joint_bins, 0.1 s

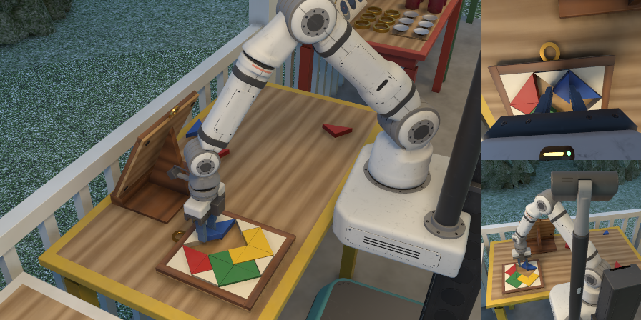R joints -40 38 111 0 31 44, 438 322 44, 0 0 -100, -6 -100 0, 33. Torso joints 505. Base. Camera -35 1140 960, 34 -73 -60, -91 -42 -1

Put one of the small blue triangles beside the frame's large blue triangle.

128 129 127 128 128 128 68 128 128 128 128
